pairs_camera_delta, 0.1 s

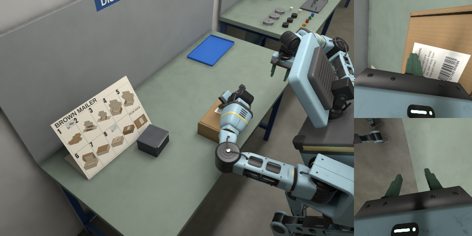R 529 -216 1465, 1 69 72, -82 -41 41, 59. L 226 -61 1447, -33 13 94, 65 75 12, 0. Base. Camera 1102, -2 -70 -72

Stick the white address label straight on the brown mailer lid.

R: position x=+0 y=+0 z=+0 rotation rx=-0.1 ry=+0.0 rz=-0.1 | L: position x=+0 y=+2 z=+2 rotation rx=+0.1 ry=-0.1 rz=+0.0 grip=+1 | base forward=+0 left=+0 turn_left=+0.0
